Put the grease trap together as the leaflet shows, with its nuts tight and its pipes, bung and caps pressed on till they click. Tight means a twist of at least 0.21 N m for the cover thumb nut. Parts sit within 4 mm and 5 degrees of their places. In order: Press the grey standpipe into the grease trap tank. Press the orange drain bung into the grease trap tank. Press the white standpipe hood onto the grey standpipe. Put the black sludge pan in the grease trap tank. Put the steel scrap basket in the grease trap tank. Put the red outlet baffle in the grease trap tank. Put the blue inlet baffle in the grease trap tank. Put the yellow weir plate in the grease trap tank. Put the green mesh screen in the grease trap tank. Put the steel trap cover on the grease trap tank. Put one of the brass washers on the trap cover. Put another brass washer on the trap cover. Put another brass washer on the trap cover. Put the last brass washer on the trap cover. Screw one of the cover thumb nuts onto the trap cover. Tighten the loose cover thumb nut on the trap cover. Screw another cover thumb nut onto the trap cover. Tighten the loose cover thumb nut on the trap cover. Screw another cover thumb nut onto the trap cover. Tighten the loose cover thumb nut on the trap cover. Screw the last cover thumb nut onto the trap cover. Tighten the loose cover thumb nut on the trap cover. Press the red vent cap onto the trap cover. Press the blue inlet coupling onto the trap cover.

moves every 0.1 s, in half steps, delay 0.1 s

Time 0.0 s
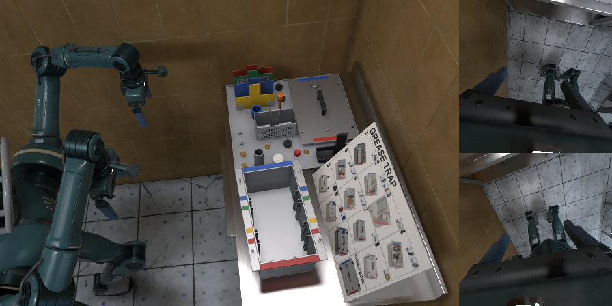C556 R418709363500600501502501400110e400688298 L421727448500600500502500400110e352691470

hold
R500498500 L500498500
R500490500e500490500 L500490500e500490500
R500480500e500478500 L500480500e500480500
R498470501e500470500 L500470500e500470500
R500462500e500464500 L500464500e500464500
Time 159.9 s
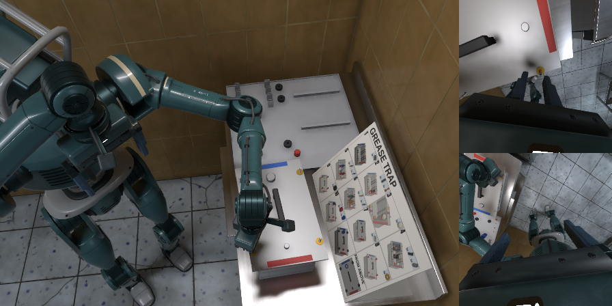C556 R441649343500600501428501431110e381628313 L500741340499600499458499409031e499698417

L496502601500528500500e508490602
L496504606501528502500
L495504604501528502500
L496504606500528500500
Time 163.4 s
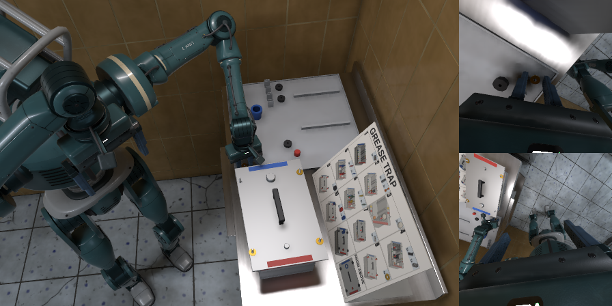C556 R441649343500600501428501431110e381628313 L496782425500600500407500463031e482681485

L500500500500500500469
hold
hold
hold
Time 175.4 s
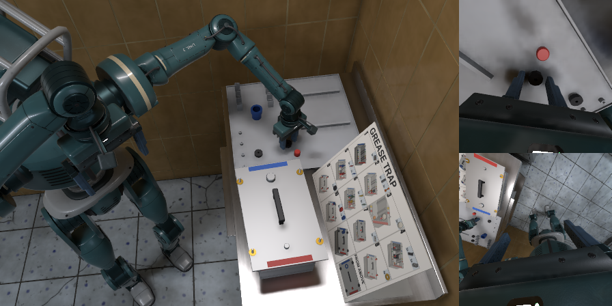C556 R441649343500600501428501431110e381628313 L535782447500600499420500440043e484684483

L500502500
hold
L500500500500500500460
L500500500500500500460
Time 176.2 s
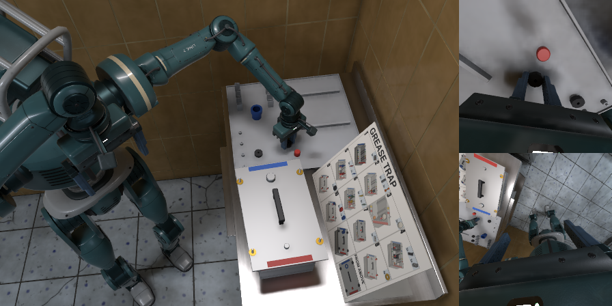C556 R441649343500600501428501431110e381628313 L535784447500600499420499440029e484684482

L500466500
L500438500
L499412498
L497398495498498501500e475470526
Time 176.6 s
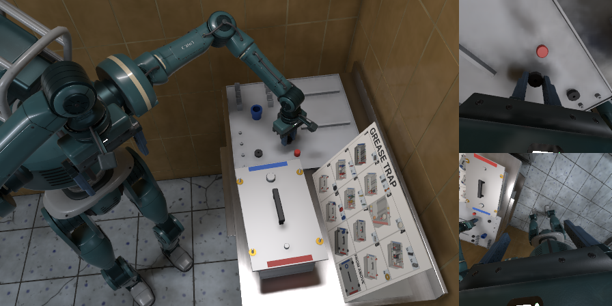C556 R441649343500600501428501431110e381628313 L535776447500600500420500440029e482680485

L494398488498496501500
L487418462501486502500
L480446434501476502500
L477460411500470500500
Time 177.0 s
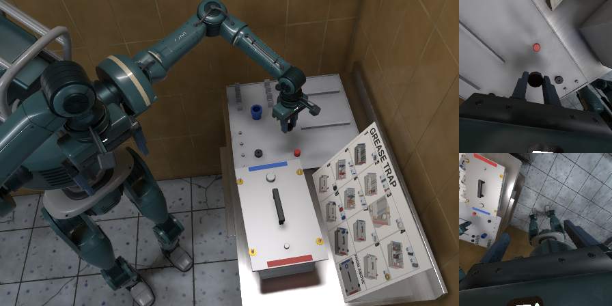C556 R441649343500600501428501431110e381628313 L533755443500600499423500436029e478675489

L472466402501466502500
L471468400501466502500
L471468400500466500500
L471468400500464500500
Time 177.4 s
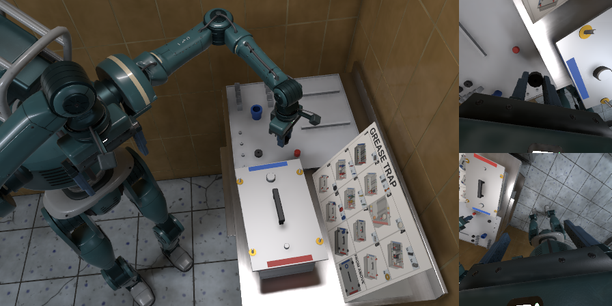C556 R441649343500600501428501431110e381628313 L528747425500600500438500421029e483680483

L472466397500464500500
L473468399500464500500
L471472400500464500500
L470480398500464500500e536526416
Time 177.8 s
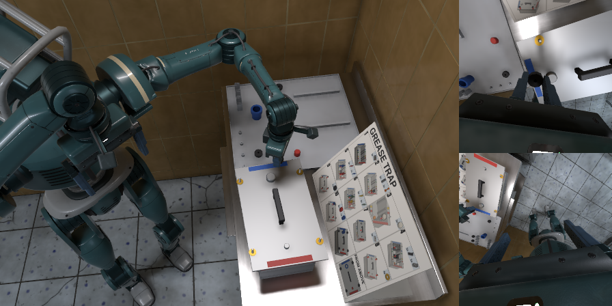C556 R441649343500600501428501431110e381628313 L521739400500600500465500406029e492689470

L471486396500464500500e532522409
L471494396498464501500e526520406
L470500394498464501500
L470502394500464500500
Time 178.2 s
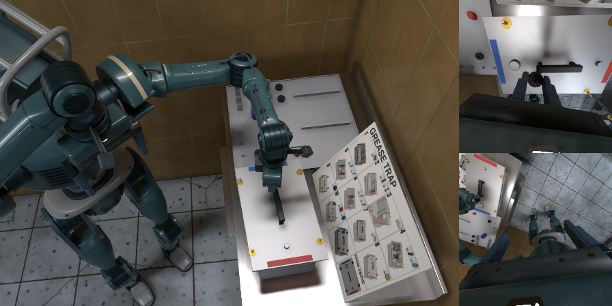C556 R441649343500600501428501431110e381628313 L515735377500600500492500400029e499694450

L470504394499462498500
L469508397499462498500
L471512400500464500500
L476514414500470500500
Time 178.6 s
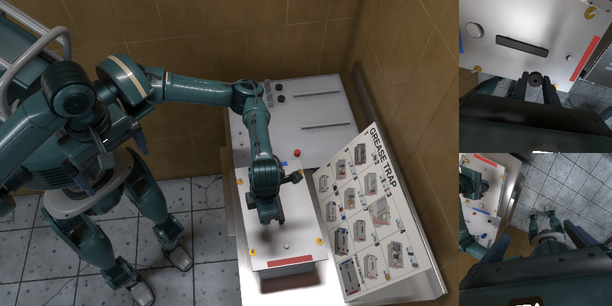C556 R441649343500600501428501431110e381628312 L508736354500600500520500402029e500698427

L481516433499478498500
L490518463497488499500
L497520486
L499516498500498500500
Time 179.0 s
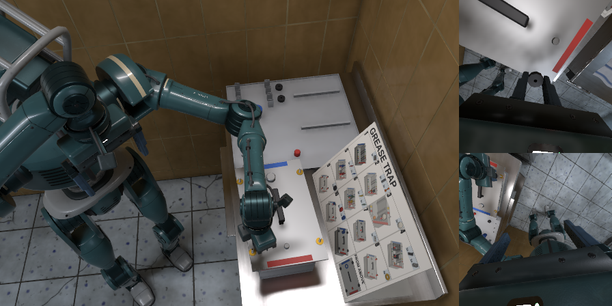C556 R441649343500600501428501431110e381628312 L503740339500600500537500407029e498700413

L501510502
hold
hold
L500500500
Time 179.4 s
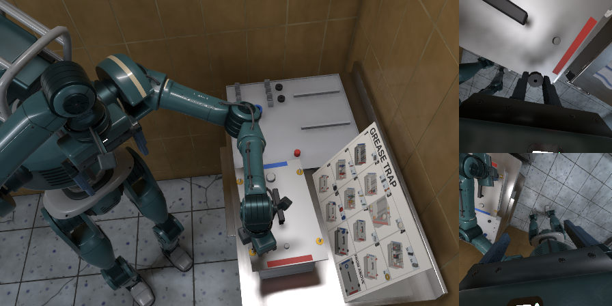C556 R441649343500600501428501431110e381628312 L503742339500600501538500407029e497701413

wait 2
L497500499
L492502497e501498502
L489504497e502494499
L491502496e500498500
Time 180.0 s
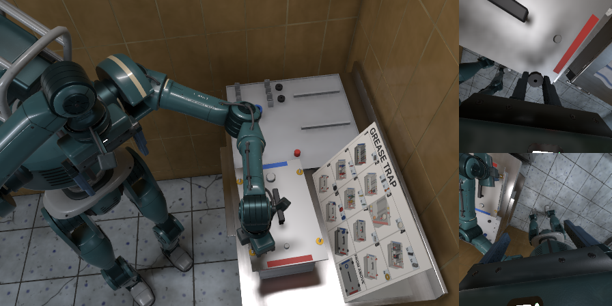C556 R441649343500600501428501431110e381628312 L502743339500600500538500407029e497701413

L491502496498500501500
L489504497
L490504498
L495504498
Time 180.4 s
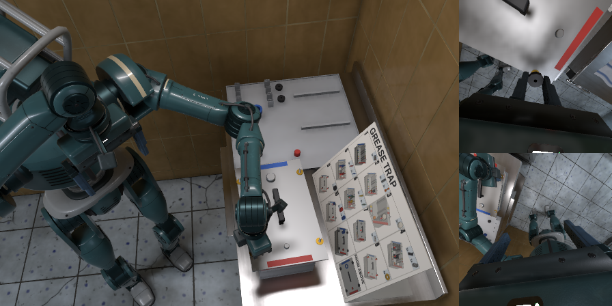C556 R441649343500600501428501431110e381628313 L500743338500600500538500407029e497701413

L500506500
L500510500
L500510500
L500510500
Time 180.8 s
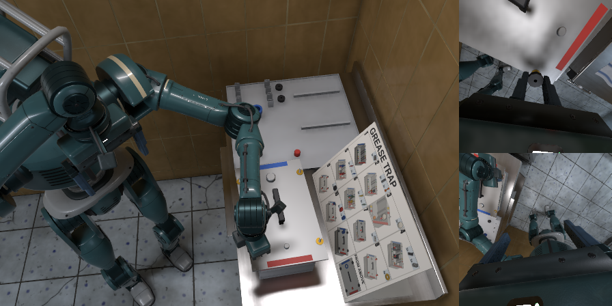C556 R441649343500600501428501431110e381628313 L500745338500600500538500407029e497702413

L500512500
L500512500
L501510502
L501510502
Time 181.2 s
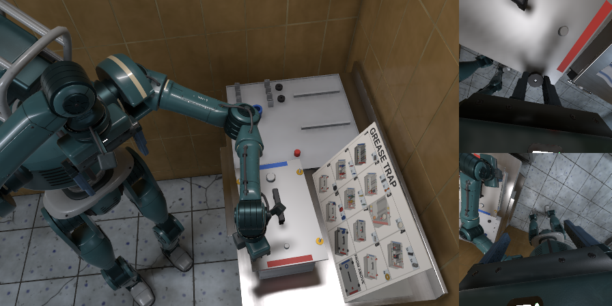C556 R441649343500600501428501431110e381628313 L500747338500600500538500407029e497703413

L501508502
hold
hold
L502500499
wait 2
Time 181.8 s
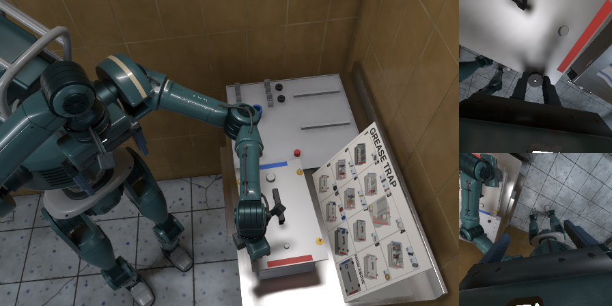C556 R441649343500600501428501431110e381628313 L500747338500600500538500407029e497703413

hold
L500500500
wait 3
L500500500500508500505
L500504500500544500500
L501506502500584500500
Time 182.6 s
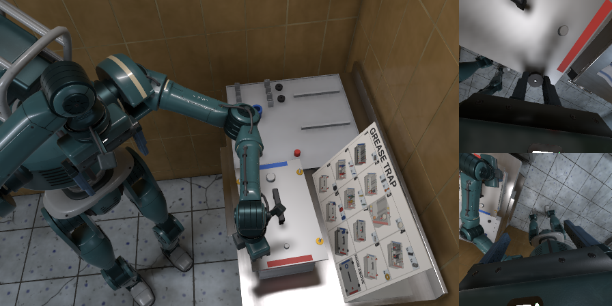C556 R441649343500600501428501431110e381628313 L500747338500600500537500407029e497703413

L501508502500602500500
L501508502502606499500
L501508502502606499500e505486504
L501508502500606500500
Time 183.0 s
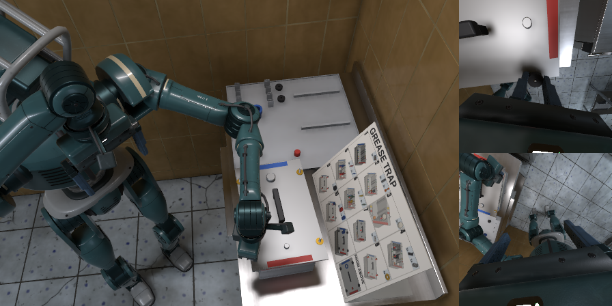C556 R440649343500600501428501431110e381628313 L500748338500600499466500406029e497702413

L501508502500606500500
L503508501502608499500
L503508501502608499500
L503508501500608500500
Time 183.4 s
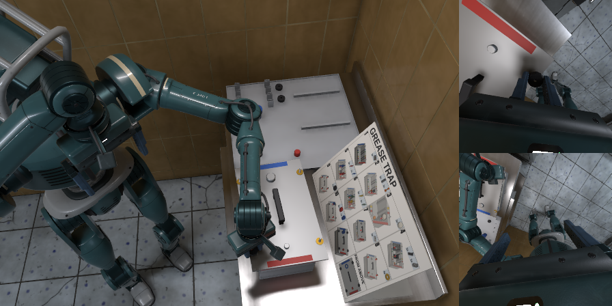C556 R440649343500600501428501431110e381628313 L500748338500600499409500459029e498699414

L503508501499606498500e505488504
L503508501499606498500e505486504
L503506501502606499500
L503506501502608499500
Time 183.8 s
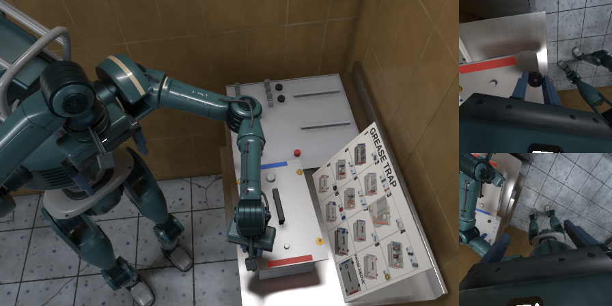C556 R440649343500600501428501431110e381628313 L499748338500600498407501537029e499697414

L503506501499608498500
L503506501499606498500
L503506501499606498500e503490501
L502506499499606498500
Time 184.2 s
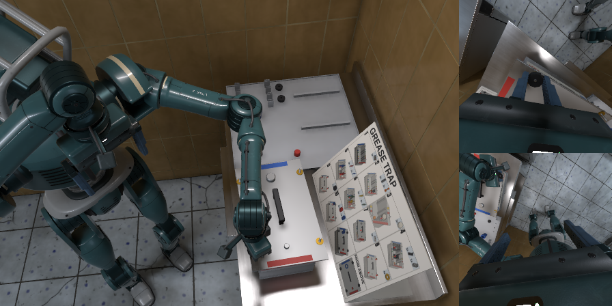C556 R440649343500600501428501431110e381628313 L499748338500600499454501589029e499696414

L502506499499608498500
L502506499500606500500
L502506499500606500500
L502506499499606498500e501494502
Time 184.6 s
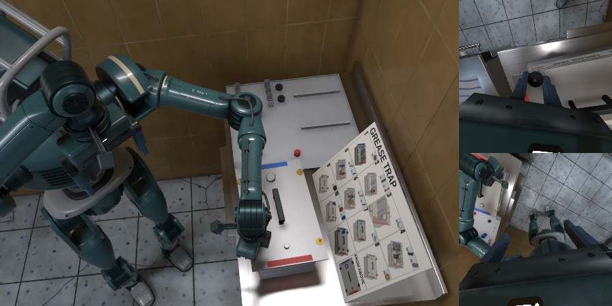C556 R440649343500600501428501431110e381628313 L499748338499600499542501591029e499694414

L502506499499606498500
L502506499500600500500
L502506499500564500500
hold
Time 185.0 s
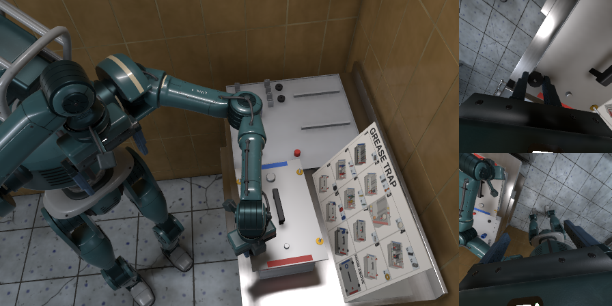C556 R440649343500600501428501431110e381628313 L500748338500600500594501535029e499693414

hold
hold
L502500499
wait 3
L500500500
hold
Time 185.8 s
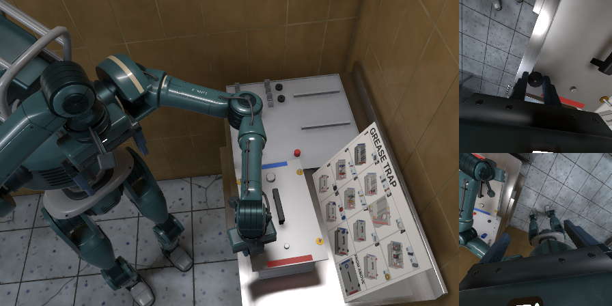C556 R441649343500600501428501431110e381628313 L500748338500600500597500526029e499693414

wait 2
L500504500500456500515
L502506499500410500506
L502504499500394500500
L500502500500394500500
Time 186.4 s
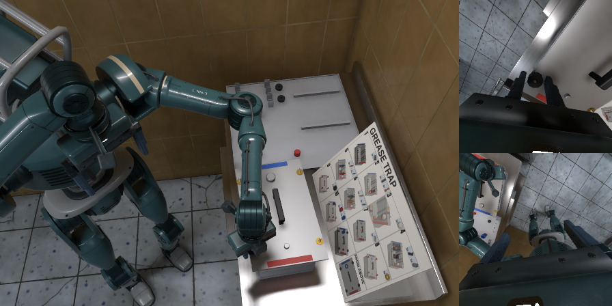C556 R441649343500600501428501431110e381628313 L500748338500600499583501556039e499694414

L498500501500392500500e500502500
L500500500500392500500
L500500500500392500500
L500500500500392500500
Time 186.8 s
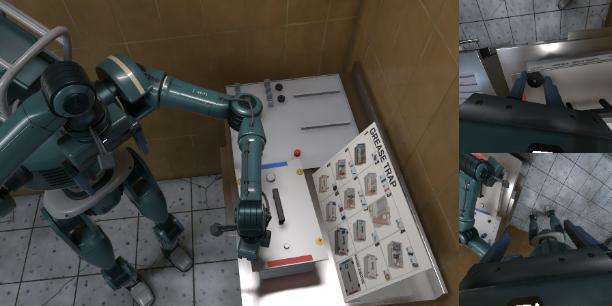C556 R441649343500600501428501431110e381628313 L500749338500600499516501599035e499695414

L500500500500394500500
L500500500499392503500
L500500500501392502500e498506501
L500502500500394500500
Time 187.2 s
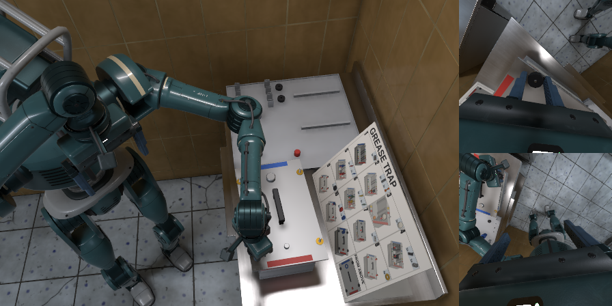C556 R441649343500600501428501431110e381628313 L500748338500600498438501579035e499698414

L500500500500394500500
L501500502501392502500
L500500500500392500500e498504496
L500502500500394500500
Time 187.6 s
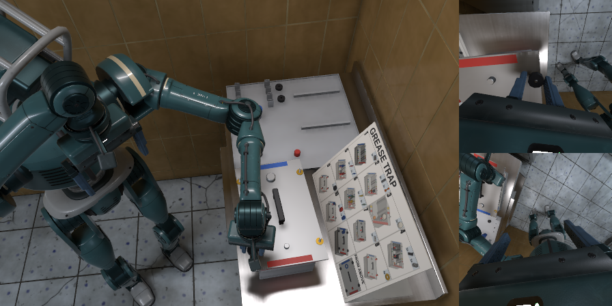C556 R441649343500600501428501431110e381628313 L500748338500600499400500509035e498700414

L500500500500394500500
L500500500501394502500
L500500500501392502500
L500500500500394500500e497508499
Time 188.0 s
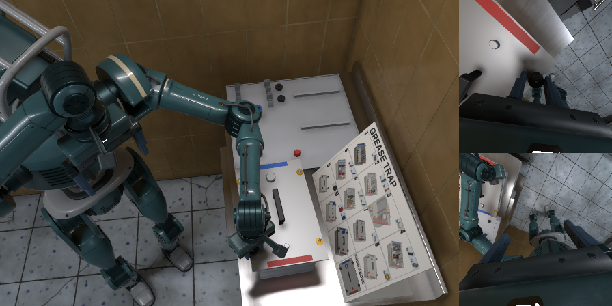C556 R441649343500600501428501431110e381628312 L500749338501600499425500433035e497702413

L500500500500394500500
L500500500500394500500
L500502500500394500500
L500500500500392500500
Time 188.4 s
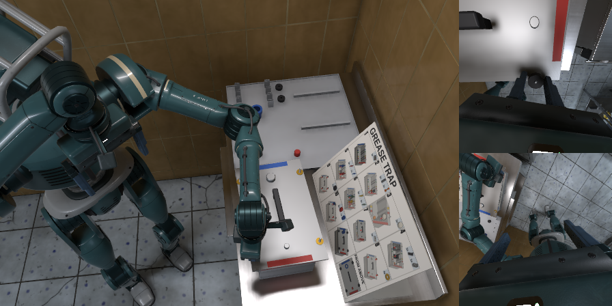C556 R441649343500600501428501431110e381628312 L500749338500600500497500400035e496704413

L500500500500392500500e496508497
L500500500500394500500
L500500500500392500500
L498500501500406500489
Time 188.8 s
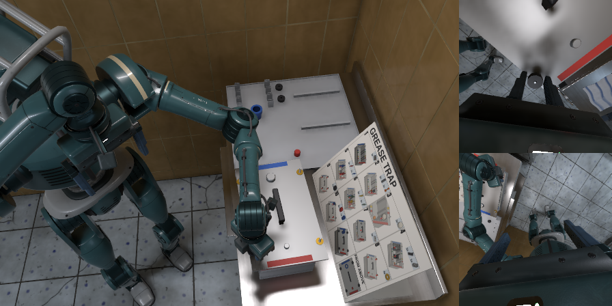C556 R441649343500600501428501431110e381628312 L500749338500600500563500423035e495707412

L500500500500482500500
L500500500500564500500
L500500500500602500500e509480504
L500500500500608500500
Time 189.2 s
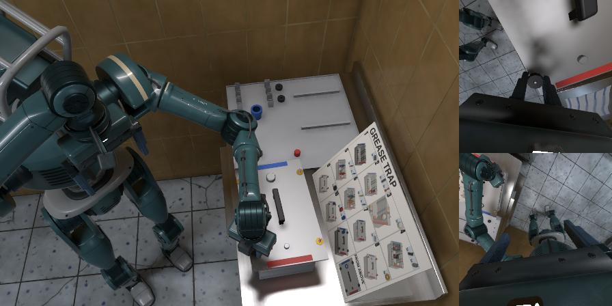C556 R441649343500600501428501431110e381628312 L500749338500600500581500441029e495708412

L500500500500608500500
L500500500500608500500
L500500500500608500500
L500500500500608500500e506484504
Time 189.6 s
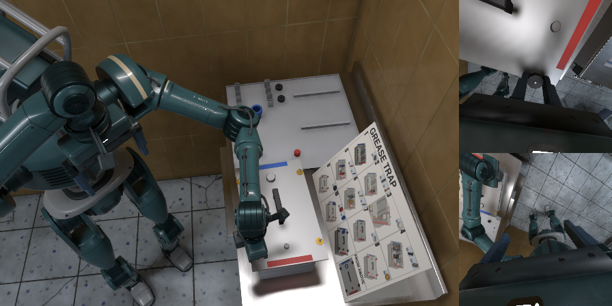C556 R441649343500600501428501431110e381628312 L500749338500600500512500401029e496705413

L498500501500608500500
L499500503500606500500
L499500503500608500500
L499500503500608500500
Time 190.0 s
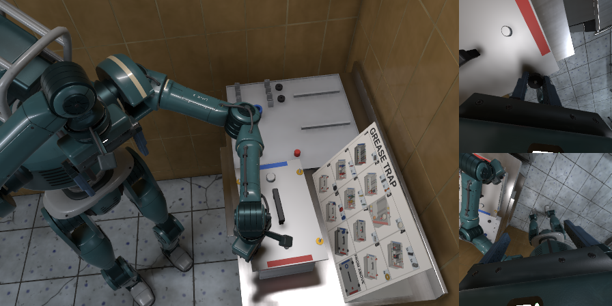C556 R441649343500600501428501431110e381628313 L500749338501600500444500417029e497702413

L501500502500608500500e505486504
L501500502500608500500
L502500504500606500500
L502500504500608500500
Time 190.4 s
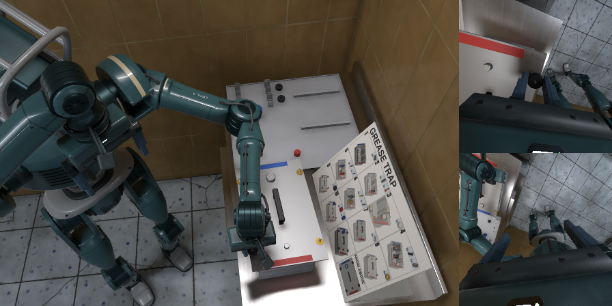C556 R441649343500600501428501431110e381628313 L500749337500600499400500495029e498700414

L502500504499608498500
L502500504499606498500e505486504
L504500503499608498500
L504500503501608497500
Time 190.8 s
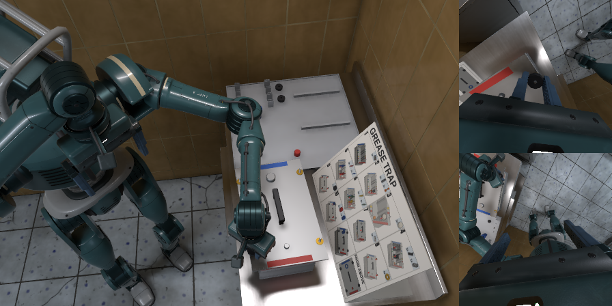C556 R441649343500600501428501431110e381628313 L499749337500600498428501569029e499698414

L504500503501608497500
L504500503499606498500
L503500501499608498500e503488501
L503500501499606498500
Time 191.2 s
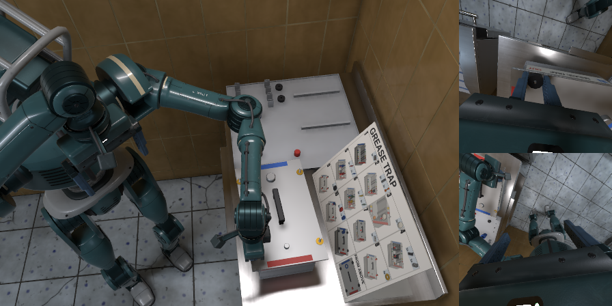C556 R441649343500600501428501431110e381628313 L499749338499600499501501600029e499696414

L503500501499608498500
L504500500499608498500
L503500501500608500500
L502500499500600500500
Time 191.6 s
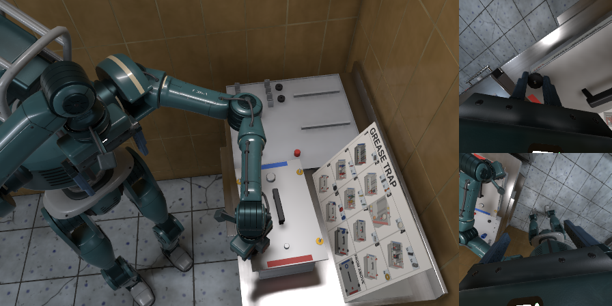C556 R441649343500600501428501431110e381628313 L499749338499600499574501567029e499695414

L502500499499562498500e502490499
hold
L502500499500504500500
hold
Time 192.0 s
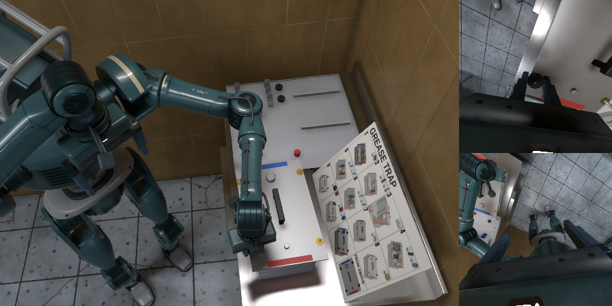C556 R441649343500600501428501431110e381628313 L499749338500600500597500526029e499693414

hold
L502500499500454500515
L502500499500408500506
L502500499500392500500
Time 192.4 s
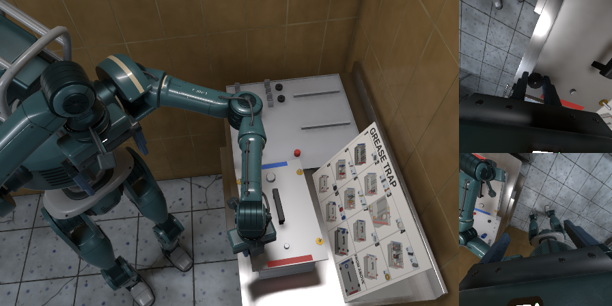C556 R441649343500600501428501431110e381628312 L500749338500600500593500537031e499694414

L500500500500392500500
L497500499500392500500
L499500498500392500500e500500500
L500502500500392500500
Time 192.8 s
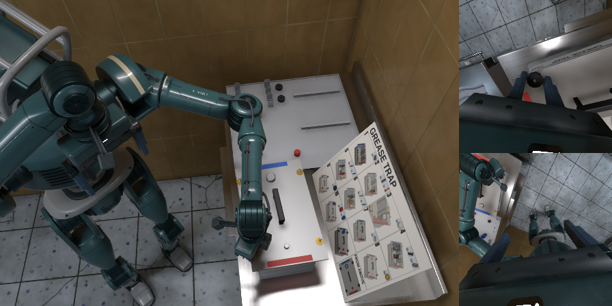C556 R441649343500600501428501431110e381628312 L500749338500600499535501594035e499696414

L501500502500394500500
L500500500501394502500
L500500500501394502500
L500500500500394500500
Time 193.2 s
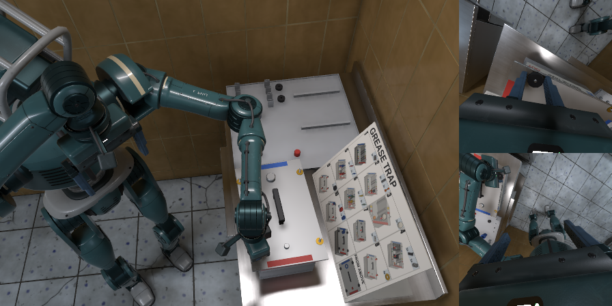C556 R441649343500600501428501431110e381628313 L500749338500600499465501594035e499697414

L500500500500394500500
L500500500500394500500e499504498
L500500500500392500500
L500500500500394500500
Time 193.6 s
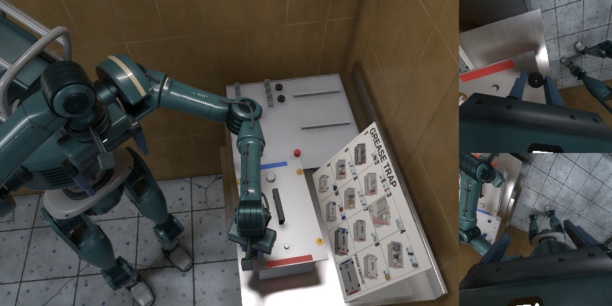C556 R441649343500600501428501431110e381628313 L500749338501600499404501529035e498699414

L500500500501392502500
L500500500501392502500
L500500500500392500500e497506499
L500500500500392500500
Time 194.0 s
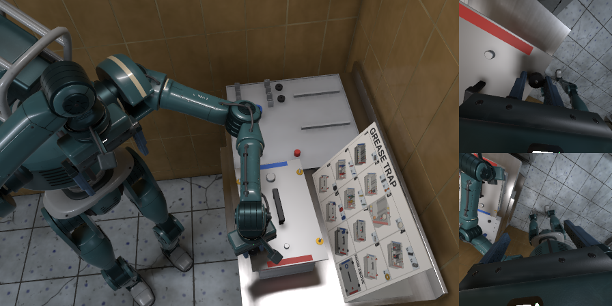C556 R441649343500600501428501431110e381628313 L500749338500600500413500451035e498701413

L500500500500392500500
L498502501500392500500
L500500500500392500500
L500500500500392500500e497508499
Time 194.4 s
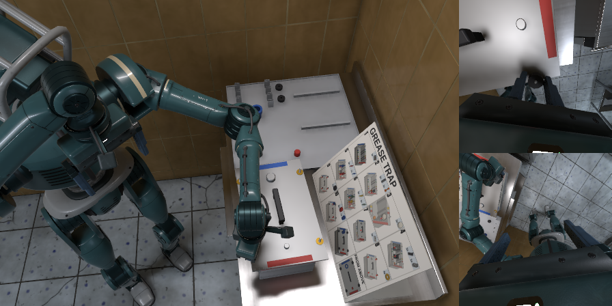C556 R441649343500600501428501431110e381628312 L500749338501600500476500403035e497704413

L500500500500392500500
L500500500500392500500
L500500500500392500500
L500500500500392500500
